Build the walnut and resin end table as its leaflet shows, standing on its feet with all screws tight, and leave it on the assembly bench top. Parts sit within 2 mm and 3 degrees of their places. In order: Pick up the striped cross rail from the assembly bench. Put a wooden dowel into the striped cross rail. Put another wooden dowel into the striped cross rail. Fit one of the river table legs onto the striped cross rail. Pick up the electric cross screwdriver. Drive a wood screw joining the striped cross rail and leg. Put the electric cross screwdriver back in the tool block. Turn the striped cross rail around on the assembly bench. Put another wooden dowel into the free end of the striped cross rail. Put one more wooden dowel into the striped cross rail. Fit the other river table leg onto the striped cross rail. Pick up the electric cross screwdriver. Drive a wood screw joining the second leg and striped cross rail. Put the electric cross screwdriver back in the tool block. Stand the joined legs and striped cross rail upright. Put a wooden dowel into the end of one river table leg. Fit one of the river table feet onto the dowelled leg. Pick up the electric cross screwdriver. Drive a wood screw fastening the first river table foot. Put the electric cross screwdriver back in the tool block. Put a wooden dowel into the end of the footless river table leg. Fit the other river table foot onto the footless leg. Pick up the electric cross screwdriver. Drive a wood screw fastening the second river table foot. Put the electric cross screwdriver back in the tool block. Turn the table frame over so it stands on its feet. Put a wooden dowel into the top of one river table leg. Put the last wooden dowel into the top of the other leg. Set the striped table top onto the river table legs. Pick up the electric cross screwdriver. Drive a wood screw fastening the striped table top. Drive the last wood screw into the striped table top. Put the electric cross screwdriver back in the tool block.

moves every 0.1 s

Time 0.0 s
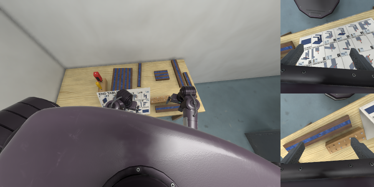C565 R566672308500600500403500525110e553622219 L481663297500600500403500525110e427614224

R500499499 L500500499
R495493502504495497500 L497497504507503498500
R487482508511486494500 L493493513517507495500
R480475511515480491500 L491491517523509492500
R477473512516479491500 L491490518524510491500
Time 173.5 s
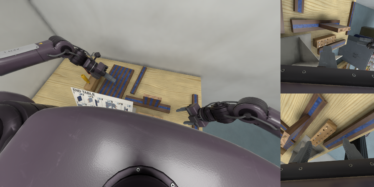C565 R560645277463592511546528416073e630553217 L461624330568571482568429482000e377548280

R471529467486531487500
R472529468488531487500e491534554
R474527471491530487500e483540558
R477524473493528487500e473547557
R479525477494525489500
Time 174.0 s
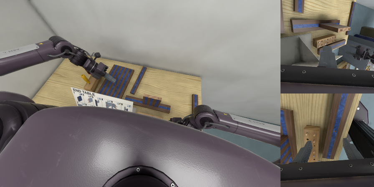C565 R545660261491599504495503400073e623574244 L461624330568571482568429482000e377548280

R482529481496520491500
R488530486497513494500e474526524
R496527493e489511508
R501519498500502499500e498504498
R502509498500501500500e500501497
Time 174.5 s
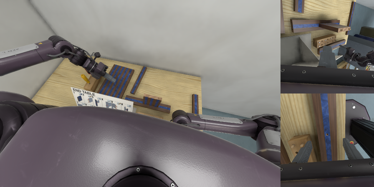C565 R540674255501600500474500403073e613586254 L461624330568571482568429482000e377548280

hold
hold
hold
hold
R499510500
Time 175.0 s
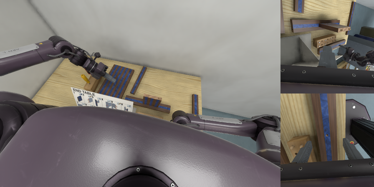C565 R539675255500600500474500403073e613586254 L461624330568571482568429482000e377548280

R497521501
R497527501
R499530501
R500530499
R500527498
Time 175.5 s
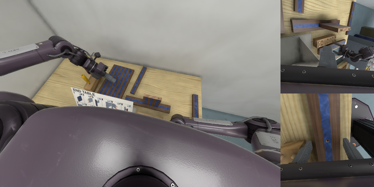C565 R538690256501600500474500403073e610591253 L461624330568571482568429482000e377548280

R500522499
R500515499
R500507499
R501502499
hold
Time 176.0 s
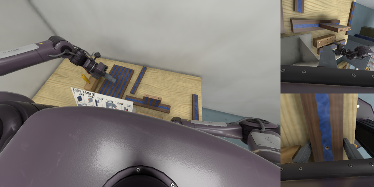C565 R538697256500600500474500403073e608593253 L461624330568571482568429482000e377548280

R501500499500500500460
R501500499500500500460
R500500499500500500460
hold
R501499499500500501460
R501499499500500501490
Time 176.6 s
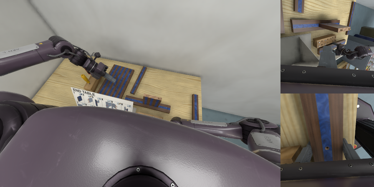C565 R538697256500600500474500403064e609593253 L461624330568571482568429482000e377548280

R501499499500500500490
R500499499500500500490e499499504
hold
hold
hold
hold
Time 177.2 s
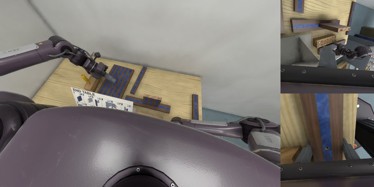C565 R538697256500600500474500403064e608592253 L461624330568571482568429482000e377548280

hold
hold
R501483499
R501465500500499500500
R502456506501493500500
R503455512501485500500e504484514
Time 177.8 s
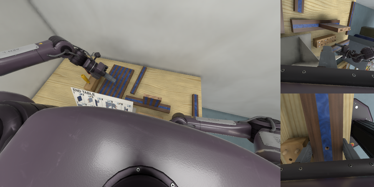C565 R538682258499600500481500402064e611589253 L461624330568571482568429482000e377548280

R504458518501477500500e502480520
R505463523501471500500
R505465525501468500500
R506466525501468499500e502471523
R505466525502469500500e501463524
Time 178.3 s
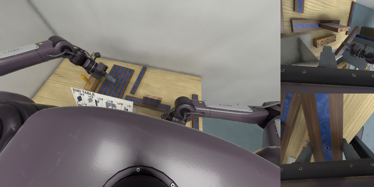C565 R541663271498600502538502408064e613576263 L461624330568571482568429482000e377548279

R505467524502469500500e501458522
R505468523502469500500e502461515
R504469523502468500500e499460513
R503471521502469500500e498466509
R501471521502469500500e498472506
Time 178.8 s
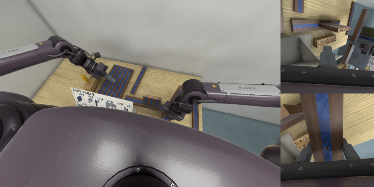C565 R543646283495600502585505447064e614555271 L461624330568571482568429482000e377548279

R499467523502469499500e495469509
R498464526502469499500e491464510
R494464526502468499500e489465510
R491466525503468499500e485463510
R489471524503469500500e484467509
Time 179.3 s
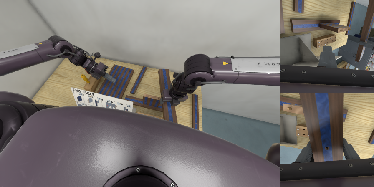C565 R539628298496600502600504507064e609536276 L461624330568571482568429482000e377548279

R489476524502469500500e483477509
R489482526502469499500e483485511
R489488529502469499500e481489513
R490494530502469499500e478492514
R491497532501469499500e477493514
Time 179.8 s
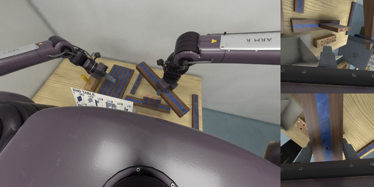C565 R533622314497600500577502564064e598527282 L461624330568571482568429482000e377548279

R491501533501469499500e474495515
R491504534501469499500e472497515
R492507531501469499500e472499514
R493510527501471499500e476506513
R495520520501480500500
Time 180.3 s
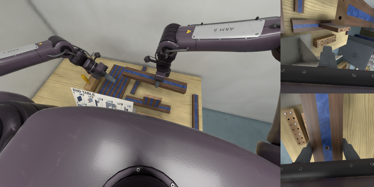C565 R528627331500600499530501596064e584526290 L461624329568571482568429482000e377548279

R497530512501492500500
R499527505501498500500
R500519500
R500510498
R500505498
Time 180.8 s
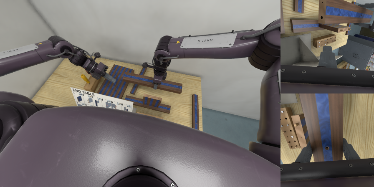C565 R527639333501600499526500597064e579534294 L461624329568571482568429482000e377548279

R501501499
R501500499500500501500
hold
hold
hold
R499498491
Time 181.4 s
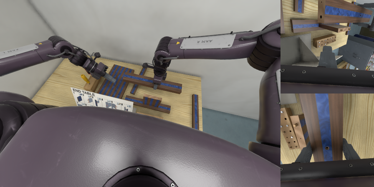C565 R527640334500600499526501597064e579535294 L461624329568571482568429482000e377548279

R497499483
R496499479
R496499478
R495500477
R494500477500499501500
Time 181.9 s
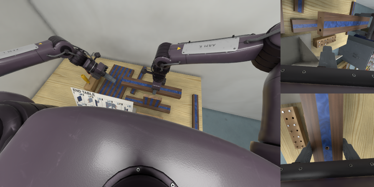C565 R525641324500600499526500597064e582535293 L461624329568571482568429482000e377548279

R495500479
R496499481
R497499484
R498500488
R499503493
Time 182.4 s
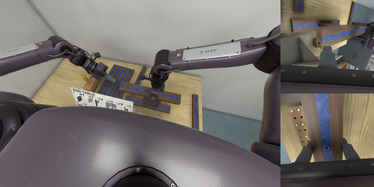C565 R523642315500600499525501597064e583535293 L461624329568571482568429482000e377548279

R500506497
R501506499501500501500
R501503499
R501502498
R500502498
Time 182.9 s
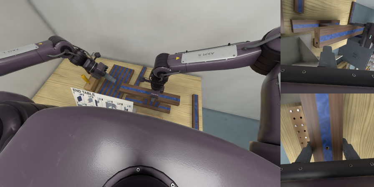C565 R523645314500600500525500597064e583537293 L461624329568571482568429482000e377548279

R500503499
R501503499
R501504499
R501503499
R501502498
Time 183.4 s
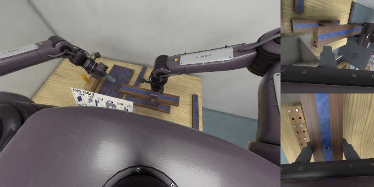C565 R523647314500600500525500597064e583539293 L461624329568571482568429482000e377548279

hold
hold
hold
R501504498
R501507498
R501509499
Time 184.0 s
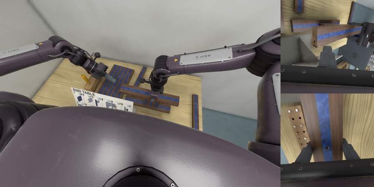C565 R523648315500600500525500597064e583540294 L461624330568571482568429482000e377548279

R501510499
R501511498
R501512498
R501512498
R501513498
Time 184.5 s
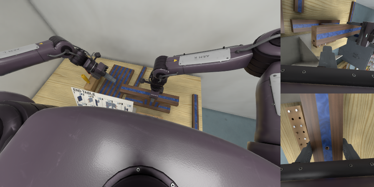C565 R523649315500600500525500597064e582540295 L461624330568571482568429482000e378548280

hold
R501513498
hold
hold
R501513498
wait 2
R501509498
R501507498500500500522
R501505498
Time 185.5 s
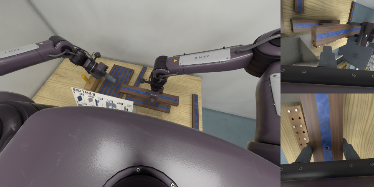C565 R523649315500600500525500597064e582540295 L461624330568571482568429482000e378548280

R501504498
hold
hold
R500499498
hold
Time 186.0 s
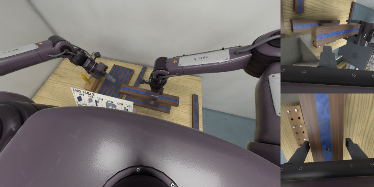C565 R523650314500600500525501597086e582541294 L461624329568571482568429482000e377548279

hold
hold
hold
hold
R501480499 L486501510501500505540
R503461498501502501500 L470502521503500510540
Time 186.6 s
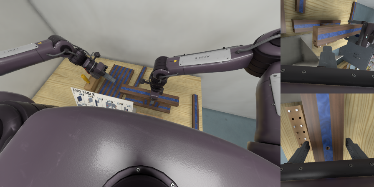C565 R523647314500600500525500597086e583539293 L459624331566573482571431482000e377547280

R514460494500510505500 L460502528504500513540
R527470490499520510500 L455503532503499515540
R537481489499528514500 L455503534504499516540
R543490488499532517500 L454502535504500516540
R545493486497533518500 L452502535504500516537e514488524
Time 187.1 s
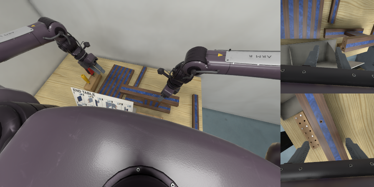C565 R538632310480598503560509579086e612536273 L434626350545589488586454479045e382544288

R544492486495533518500 L451503534504500517500
R543492486493532519500 L449503534504500517500
R544492487491531519500 L449503534504499516500
R545491488489530519500 L450502535505499516500
R545491488487529520500 L452502535505500516500
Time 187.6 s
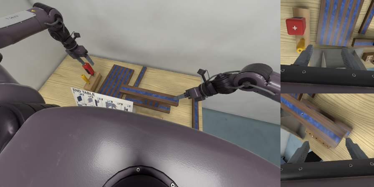C565 R561627304451586511585545528086e630545233 L406627369517598495596482477068e390540301

R542492487486526520500 L457508531504500515500
R538492489487523518500 L467514524503500512500
R530494491489518514500 L481517514502500507500
R521495493492512510500 L493517504
R511497496496506505500 L498513499
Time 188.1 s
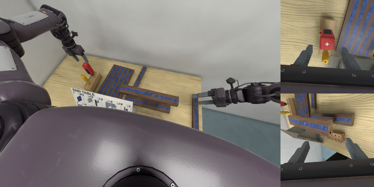C565 R580624299432571517569570484086e630548213 L391635380500600499597499477068e398542309

L500507499
L500503499
R500500499 L501501499
hold
hold
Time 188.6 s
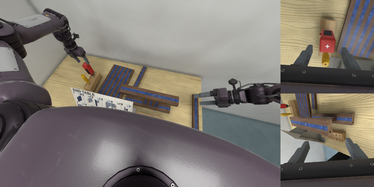C565 R581624298431571517568571482086e630548213 L392637380500600500597500477068e399543310

L500499498
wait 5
L500499498
hold
hold
hold
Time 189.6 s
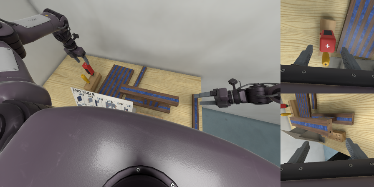C565 R581624298431571517569571483086e630548213 L392637380500600500597500477068e399543310

L501507499500499501500
L501517500499499501500
L501524499
L500526499
L499527499
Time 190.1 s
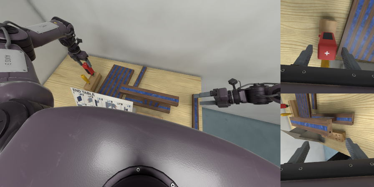C565 R581624298431571517569571482086e630548213 L392647380499600498598500478068e402548312

L500527498
L500525498
L500521498
L501517498
L500512498
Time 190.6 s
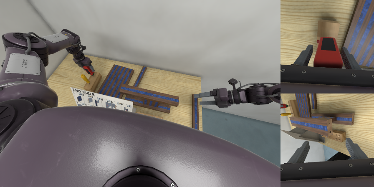C565 R581624298432571517569571482086e630548213 L392660380499600498598500478068e406556315

L500506498
hold
hold
L500498499500500501460
L500499499500500501460
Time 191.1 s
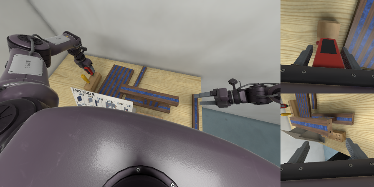C565 R581624298431571517569571483086e630548213 L392662380499600499598501478068e407557315

L500499498500500500460
hold
hold
L500499498500500500460
L500499499500500500460
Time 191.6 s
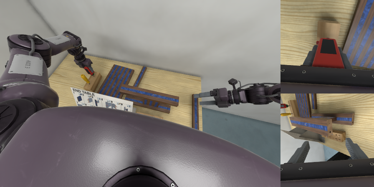C565 R581624298431571517569571483086e630548213 L392662380499600498598501478042e407557315

L500499499500500500490
L501499498501500500490
L501499498501500500490
hold
L500499499500500500500
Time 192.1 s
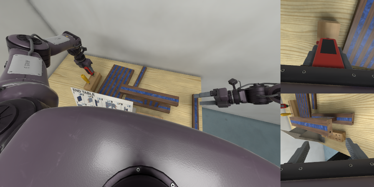C565 R581624298431571517569571483086e630548213 L392662380499600499598500478042e407557315

hold
hold
hold
L500480499
L501459499
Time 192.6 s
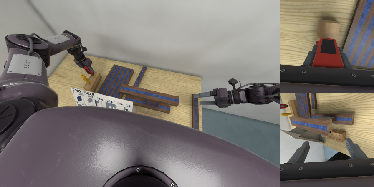C565 R581624298431571517569571482086e630548213 L392659380499600498598501478042e405555314

L503445498
L508442496
L525450490500500497500
L544462484500500495500
L553471481500500495500
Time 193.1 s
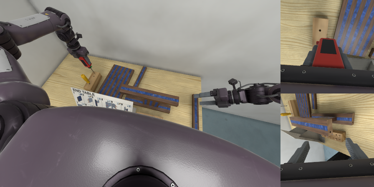C565 R581624298431571517569571483086e630548213 L402634377502600499597497478042e395542306

L556476480500500494500
L558479480501500493500
L558479479501500493500
L557478478500500494500e499493498
L556477476500500494500
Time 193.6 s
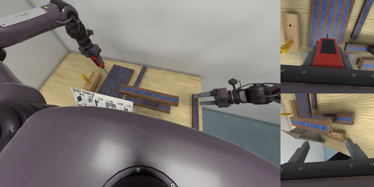C565 R581624298431571517569571482086e630548213 L433622366513599501597487478042e390539301

L555476474500500493500
L552476472500500493500
L549475470e503488502
L546473467500500498500e506483504
L544471464e508481505
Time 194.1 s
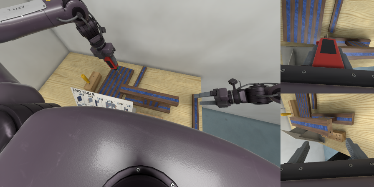C565 R581624298431571517569571483086e630548213 L460609351521598501595480478042e391535301

L541472462e510477505
L539474459e512476505
L538478457e514480507
L539484456500500500500e519483512
L541491455500500501500e528483518
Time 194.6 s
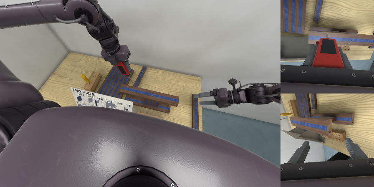C565 R581624299431571517568571483086e630548214 L482598329521598502595480478042e397524304

L542498455499500503500e540481523
L542504456499500506500e553481527
L542510458499500506500e562484526
L542515458499500506500e569489523
L540517459499500506500e573494517
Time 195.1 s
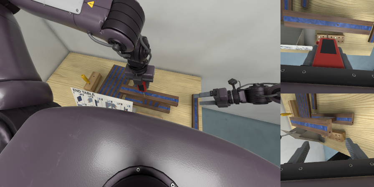C565 R581624299431571517568571482086e630548214 L505602306510599501597490478042e427515317

L538519459500500506500e574500511
L536524461500500506500e574506505
L533530465499500505500e569512499
L523541475499500503500
L512550486
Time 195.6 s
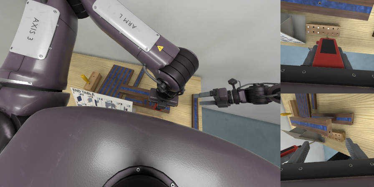C565 R580624299431571517568571483086e629548214 L524618287499600500598501478042e464520320

L503552495
L498548499
L497535501
L497522500
L498512500e502512501
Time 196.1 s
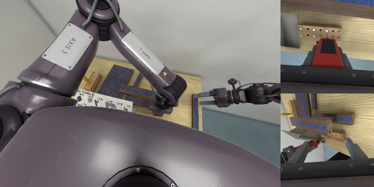C565 R580624299431571517569571483086e629548213 L525641285500600499598500478042e473534321

L499506500e502509500
L498502500
L498500500
hold
L499499500
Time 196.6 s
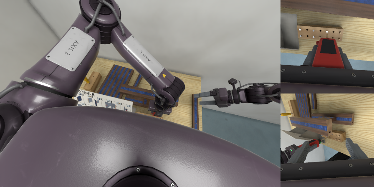C565 R580624299431571517568571483086e629548214 L525643286500600500598500478042e473536322

hold
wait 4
L497499500
hold
hold
hold
